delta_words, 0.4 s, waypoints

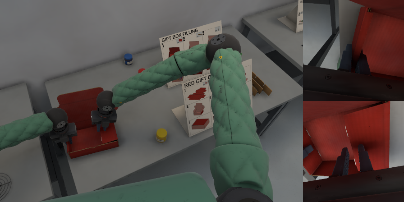R -208 997 585, -23 97 -7, 93 24 29, 20. L -366 1040 534, 0 100 0, 96 0 29, 9. Base. Camera 1076, 3 80 61, 100 -4 0

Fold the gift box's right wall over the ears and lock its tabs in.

R up 6 tipleft 1 open 30 L down 4 near 1 tipaway 0 close 3 B500500500
